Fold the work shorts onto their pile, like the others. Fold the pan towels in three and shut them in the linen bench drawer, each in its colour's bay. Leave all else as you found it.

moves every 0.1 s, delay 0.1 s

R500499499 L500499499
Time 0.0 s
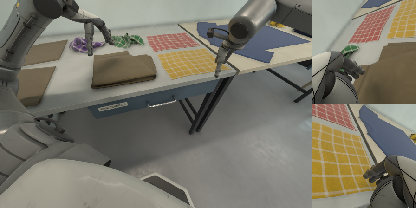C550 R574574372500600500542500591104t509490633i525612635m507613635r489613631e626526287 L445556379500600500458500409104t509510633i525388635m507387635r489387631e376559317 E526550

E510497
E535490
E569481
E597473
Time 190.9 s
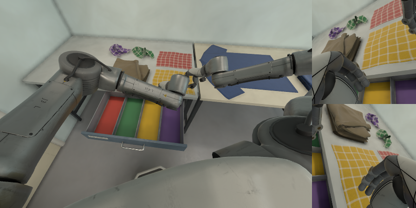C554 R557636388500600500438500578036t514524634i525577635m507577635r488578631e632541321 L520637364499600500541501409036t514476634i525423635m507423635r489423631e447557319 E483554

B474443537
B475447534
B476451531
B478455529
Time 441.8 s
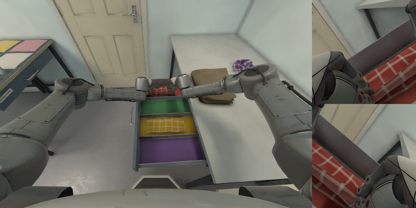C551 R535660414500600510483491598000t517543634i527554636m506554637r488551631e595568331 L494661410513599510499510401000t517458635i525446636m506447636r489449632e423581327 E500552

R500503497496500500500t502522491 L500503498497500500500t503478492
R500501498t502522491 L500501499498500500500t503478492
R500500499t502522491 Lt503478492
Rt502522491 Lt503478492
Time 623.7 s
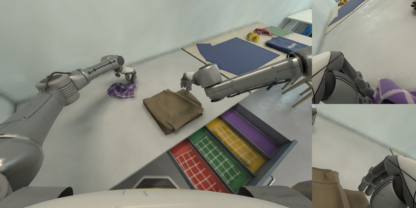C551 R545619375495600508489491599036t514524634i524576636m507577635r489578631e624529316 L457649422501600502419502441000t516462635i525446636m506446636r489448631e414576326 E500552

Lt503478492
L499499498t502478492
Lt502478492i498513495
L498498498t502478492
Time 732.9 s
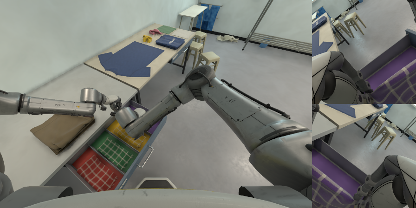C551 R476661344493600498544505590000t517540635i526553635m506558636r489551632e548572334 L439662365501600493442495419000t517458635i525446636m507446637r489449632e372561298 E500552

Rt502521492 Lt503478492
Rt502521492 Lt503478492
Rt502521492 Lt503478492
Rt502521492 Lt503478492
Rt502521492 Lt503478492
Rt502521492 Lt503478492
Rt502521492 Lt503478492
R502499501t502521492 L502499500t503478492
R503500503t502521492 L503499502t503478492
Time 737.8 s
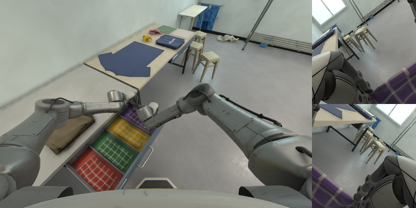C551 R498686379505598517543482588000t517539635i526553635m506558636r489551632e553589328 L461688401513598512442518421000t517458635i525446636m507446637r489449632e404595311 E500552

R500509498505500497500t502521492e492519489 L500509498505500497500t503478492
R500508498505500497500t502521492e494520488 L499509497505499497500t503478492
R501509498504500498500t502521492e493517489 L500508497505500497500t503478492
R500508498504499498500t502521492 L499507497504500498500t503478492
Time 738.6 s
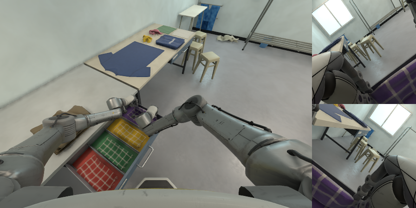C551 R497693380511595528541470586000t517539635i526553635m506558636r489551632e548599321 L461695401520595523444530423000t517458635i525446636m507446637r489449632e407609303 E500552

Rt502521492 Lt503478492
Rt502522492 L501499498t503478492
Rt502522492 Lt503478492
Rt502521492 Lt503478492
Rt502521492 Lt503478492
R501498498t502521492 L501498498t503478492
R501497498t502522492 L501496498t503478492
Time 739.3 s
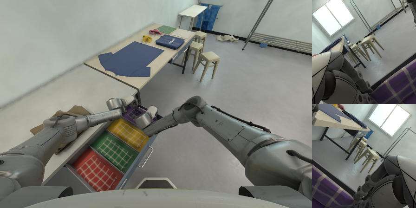C551 R497693379511595529541469586000t517539635i526553635m506558636r489551632e548599321 L460695401520595523444531423000t517458635i525446636m507446637r489449632e407609302 E500552

R501495499499500501500t502522492 L501494498499500501500t503478492
R501493499497500502500t502521492 L501492499498500502500t503478492
R501491499496501502500t502521492 L502490499497500502500t503478492
R501491498496501503500t502521492 L502490499496500503500t503478492
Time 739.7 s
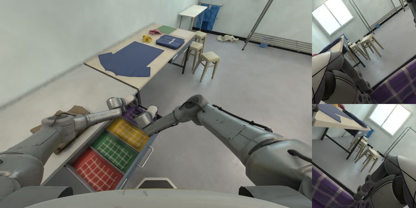C551 R497692379510596527541471586000t517539635i526553635m506558636r489551632e550598322 L461694401519596522443529423000t517458635i525446636m507446637r489449632e406607303 E500552

R501492498495500503500t502521492 L501491498495500503500t503478492
R500495497495500503500t502521492 L500493498495500503500t503478492
R500497497494500503500t502521492 L499496496494501504500t503478492
R498498494494500504500t502521492 L498497493494501504500t503478491
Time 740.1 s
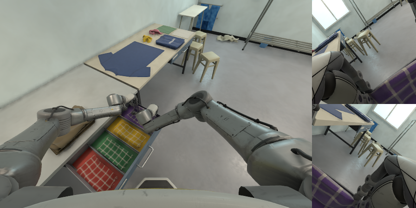C551 R497689378506598520543479588000t517539635i526553635m506558636r489551632e553595324 L460690401515598516443522421000t517458635i525446636m507446637r489449632e404600307 E500552

R496499492494500505500t502521492 L496497492494500504500t503478491
R496499491494500504500t502521492 L496499490494500504500t503478492
R496499492494500503500t502521492e501496502 L497499491494500504500t503478492
R497501493495500503500t502521492e499498501 L497501492495500503500t503478492
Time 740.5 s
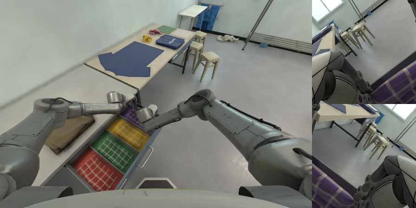C551 R495689375500599510544491589000t517539635i526553635m506558636r489551632e556593326 L458690397509599506441510420000t517458635i525446636m507446637r489449632e403591313 E500552

R498503493496500503500t502521492e500501500 L497502492495500503500t503478492
R498504494497500502500t502521492e500502498 L498503493496500502500t503478492
R499503495497500502500t502521492 L498502494497500502500t503478492
R499502496t502521492 L499502495498500502500t503478492
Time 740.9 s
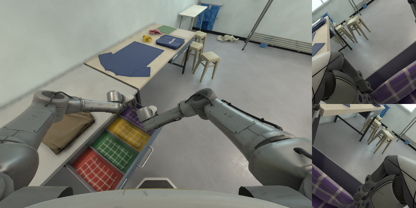C551 R494691373497600505544497590000t517539635i526553635m506558636r489551632e556593326 L457692395506600500441504419000t517458635i525446636m507446637r489449632e404587316 E500552

R500501497499500501500t502521492 L500501496t503478492
R500500498t502521492 L501499497499500501500t503478492
Rt502521492 Lt503478492
Rt502521492 Lt503478492
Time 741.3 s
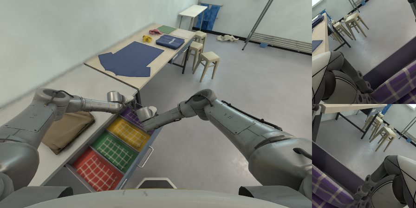C551 R493692372495600503544500590000t517539635i526553635m506558636r489551632e556594325 L456693394504600498441501419000t517458635i525446636m507446637r489449632e405586317 E500552

Rt502521492 Lt503478492
Rt502521492 L501499498t503478492
Rt502521492 Lt503478492
Rt502521492 Lt503478492
Rt502521492 Lt503478492
R501499498t502521492 Lt503478492
R500499497t502521492 L501500497t503478492
R500500496t502521492 L500501496t503478492
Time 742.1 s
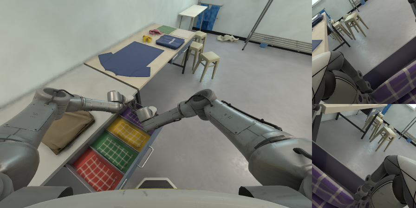C551 R493692372495600503544500590000t517539635i526553635m506558636r489551632e556594325 L456693394504600498441500419000t517458635i525446636m507446637r489449632e405585317 E500552

R499500495t502521492 L499501495t503478492
R497501494t502521492 L499502494t503478492
R496501493t502521492 L499503493t503478492
R496502493t502521492 L498504493t503478492
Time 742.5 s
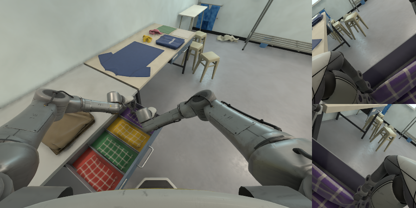C551 R492692370495600503544500590000t517539635i526553635m506558636r489551632e555595325 L455694392504600498441500419000t517458635i525446636m507446637r489449632e404587316 E500552

R497502493t502521492 L498504493t503478491
R498503493t502521492 L498504494t503478491
R498504493t502521492 L499504494501501499500t503478492
R498505494t502521492 L499504494t503478492
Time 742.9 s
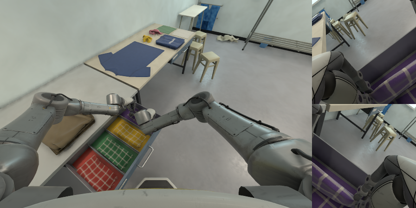C551 R490694367495600503544499590000t517539635i526553635m506558636r489551632e554597324 L454696390504600498441501419000t517458635i525446636m507446637r489449632e403590314 E500552

R498505495501500499500t502521492 L498505493501500499500t503478492
R498505495502500499500t502521492 L498505494t503478492
R498505496t502521492 L499506494501500499500t503478492
R499505496501500499500t502521492e493502497 L500505495502500499500t503478492
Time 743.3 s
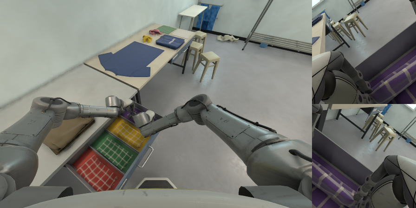C551 R489696366496600504544498590000t517539635i526553635m506558636r489551632e553599322 L453699389505600499441502419000t517458635i525446636m507446637r489449632e401592311 E500552

R500504497t502521492 L500503496t503478492
R500501498t502521492 L500502497t503478492
R501500498t502521492 Lt503478492
Rt502521492 Lt503478492
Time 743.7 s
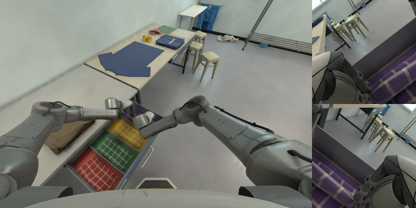C551 R489698365497600505544497590000t517539635i526553635m506558636r489551632e551600321 L453701388506600500441504420000t517458635i525446636m507446637r489449632e401596309 E500552

Rt502521492 Lt503478492
Rt502521492 Lt503478492
Rt502521492 Lt503478492
Rt502521492 Lt503478492
Rt502521492 Lt503478492
R501499499501500500500t502521492 Lt503478492
R501500499t502521492 L500500498501500500500t503478492
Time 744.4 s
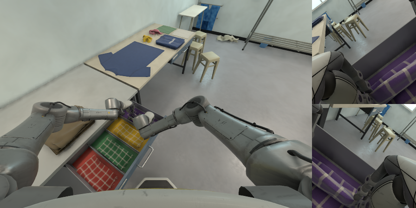C551 R489698365497600505544497590000t517539635i526553635m506558636r489551632e551600321 L453701388506600500441504419000t517458635i525446636m507446637r489449632e401596309 E500552

R500503498502500499500t502521492 L500501497502500499500t503478492
R500505498t502521492 L499503497502500498500t503478492
R500506497503499499500t502521492 L499503497503500498500t503478492
R500507498504499498500t502521492 L499504496503500499500t503478492
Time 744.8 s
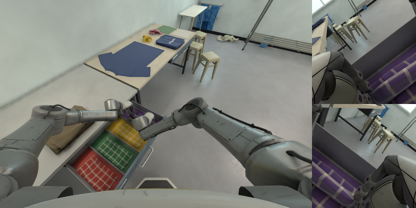C551 R489700364498600507544494590000t517539635i526553635m506558636r489551632e550601320 L452702387508600503441507420000t517458635i525446636m507446637r489449632e400598307 E500552

R499507497504500498500t502521492 L499505496503500498500t503478492
R499507497504500498500t502521492 L499505496503500498500t503478492
R499508496503500498500t502521492 L499506496504500498500t503478491
R500507497504500498500t502521492 L500506497504500498500t503478491
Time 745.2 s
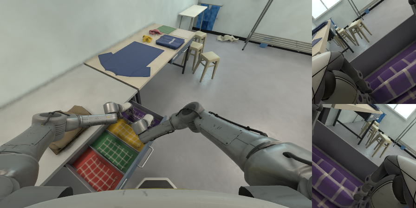C551 R488704364501599513543488589000t517539635i526553635m506558636r489551632e546605317 L452704386510599507441512420000t517458635i525446636m507446637r489449632e400603302 E500552

R500506497504500498500t502521492 L500506496504500498500t503478492
R499505497503500498500t502521492 L500505497504500498500t503478492
R500504498503500499500t502521492e494510490 L500505497t503478492
R500503498502500499500t502521492e497510490 L500503498502500499500t503478492
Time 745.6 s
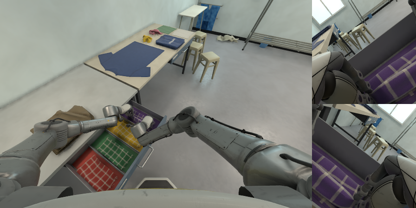C551 R487706363504598518543482589000t517539635i526553635m506558636r489551632e543608313 L452707386513598512442518421000t517458635i525446636m507446637r489449632e401609297 E500552

Rt502521492e498507493 L500501499t503478492
Rt502521492 L501500498t503478492
Rt502521492 L501499498t503478492
Rt502521492 Lt503478492
Rt502521492 Lt503478492
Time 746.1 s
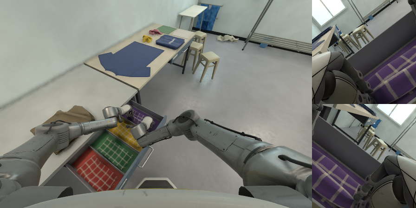C551 R487707363505598519543481588000t517539635i526553635m506558636r489551632e543611311 L451708386514598514442519421000t517458635i525446636m507446637r489449632e402611296 E500552

Rt502521492 Lt503478492
Rt502518494i497492497m500495497r500502500 Lt502482493i497510496m499506496r500498500
Rt500506497i499504500m500503498r500511501 Lt500495497i500498500m499496499r500489501
Rt499494499i500514500m500511499r500516501 Lt499508499i500486500m499489500r500485500
Rt498490500i500517501m500512500r500517500 Lt498513499i500484500m499485499r500484500
Rt498488501i500516500m500511501 Lt498515500i499483500m500487499
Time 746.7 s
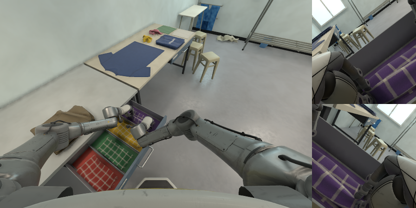C551 R487707363505598519543481588008t517538634i525560636m506564635r489564632e543611311 L451708386514598514442519421005t517460634i525438636m507439636r489437632e401611296 E500552

Rt499494500i499509499m500505500r500506499 Lt499507500i500493499m500492499r500493500
Ri499503499
Li500501500
hold
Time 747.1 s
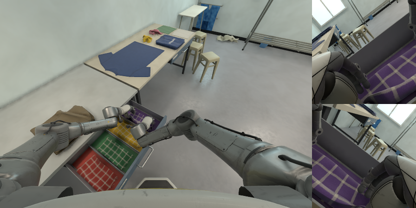C551 R487707363505598519543481588026t515530634i524572635m506572635r489572631e543611311 L451708386514598514442519421026t515471634i525428635m507428635r489428632e401611296 E500552

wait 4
R500498498 L500498498
R499497497e501504496 L499497496
R499496496e502506495 L499495495500499500500
R499495495e503505496 L498494495
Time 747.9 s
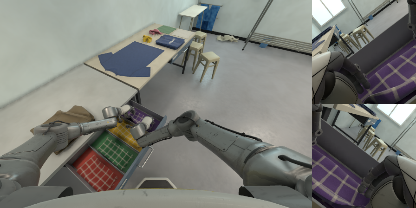C551 R487707362505598519543481588026t515530634i524572635m506572635r489572631e543611310 L451708385514598514442519421026t515471634i525428636m507428635r489427632e401611295 E500552

R499493495 L498493495
R499492495500500501500 L498492495500500501500
R498491495 L499491495499500501500
R499490496499500501500 L499491495
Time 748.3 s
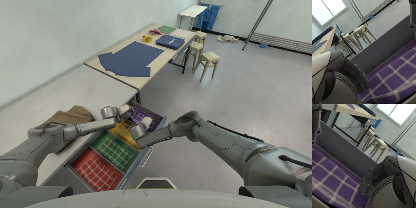C551 R486704361504598518543481588026t515530634i524572635m506572635r489572631e545612310 L450705383513598514442519421026t515471634i525428636m507428635r489427632e397611293 E500552

R500490496 L499491496499500501500
R500490496 L500490496
R500491496499500500500 L499490497499500501500
R500492497 L500491497499500500500
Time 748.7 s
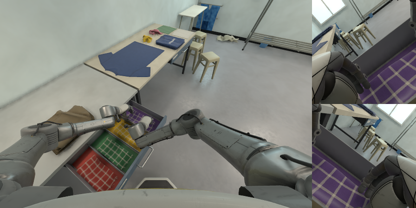C551 R485700359504598517543483589026t515530634i524572635m506572635r489572631e548610313 L449701382512599512442517420026t515471634i525428636m507428635r489427632e393607293 E500552

R500493498499500501500 L501493498499500500500
R500495499 L500495499
L501496499
hold
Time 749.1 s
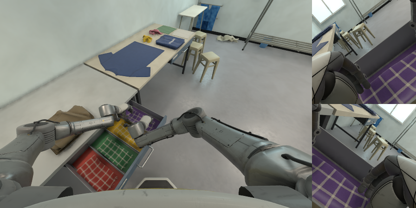C551 R485698359503599516543484589026t515530634i524572635m506572635r489572631e549609314 L449699382512599511442516420026t515471634i525428636m507428635r489427632e392606293 E500552

hold
hold
R501493499t499496500i500504500m500504500r500504500 L501493499
R502487498t499493500i500507500m500507500r500507500e503492507 L501487499
R502480498500499499500 L500480499500499500500
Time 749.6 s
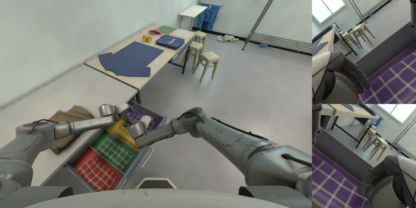C551 R485697359503599516543484589028t515529634i524573635m506573635r489573631e549609314 L449698382512599511442516420026t515471634i525428636m507428635r489427632e391605293 E500552

R502475499500498499500r500504500 L500475498
R501470499500498499500 L500470497499499501500e486478506
R500467498501498500500m500501500 L500467497499499501500e486475507
R501468497501497499500 L500466497e486475505
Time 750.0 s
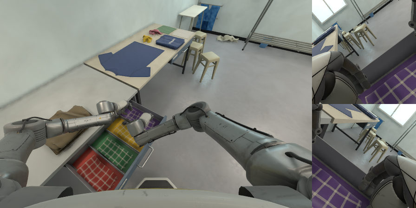C551 R485687358503599517541483590040t514523634i524579635m506579635r489580631e553604319 L449688381511599511443515419026t515471634i525428636m507428635r489427632e386599293 E500552

R502470497500497499500 L499467496499499500500e487477504
R502472496500497499500 L499468495499498500500e487478502
R502473496501496499500 L500469495500498500500e489480501
R506474496503494499500 L497469493500497500500
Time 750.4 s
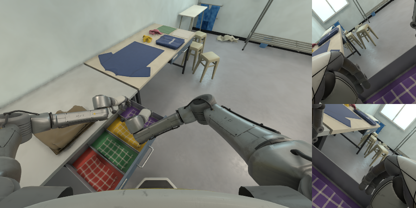C551 R486673357504598518536482592040t514523634i524579635m506579635r489580631e558596324 L448673380510599510445514418026t515471634i525428636m507428635r489427632e378588293 E500552

R512474496504492498500e516482511 L493468490500495500500
R518475495504492498500e522481511 L490468487501495500500
R523475495504491498500e526480510 L488469485501495500500
R528477494505491498500e531480508 L485470483500495499500
